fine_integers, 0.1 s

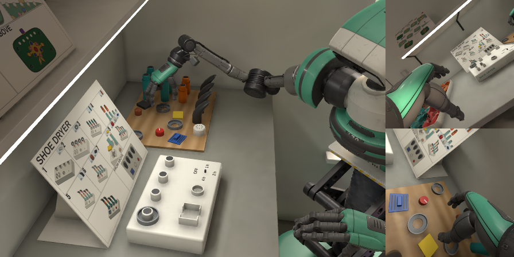R 484 -579 105, 0 0 -100, 100 -9 0, 72, tips 15 3 124, 24 90 125, 6 91 125, -10 40 66, -21 39 60. L 553 246 192, 41 -46 -79, -53 59 -62, 96, tips 15 12 123, 21 -106 124, 4 -106 125, -13 -107 122, -28 -104 102. Base. Camera 1053 578 806, -43 -72 -54, -86 51 1
48412,-57912,10522,23147,21232,77,7231,1491,318,12448,2364,9011,12529,630,9086,12497,-979,4050,6610,-2083,3940,5969,55256,24561,19223,-9891,25839,-8905,9600,1506,1198,12309,2108,-10566,12423,399,-10620,12530,-1253,-10689,12154,-2812,-10442,10219,0,0,0

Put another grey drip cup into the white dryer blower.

46759,-62175,9727,23122,21231,-30,7214,1517,253,12448,2372,9067,12522,635,9125,12492,-982,4073,6589,-2111,3941,5942,55262,24554,19221,-9892,25840,-8888,9600,1503,1198,12309,2112,-10566,12424,398,-10619,12530,-1256,-10691,12154,-2814,-10441,10220,19,-2,1
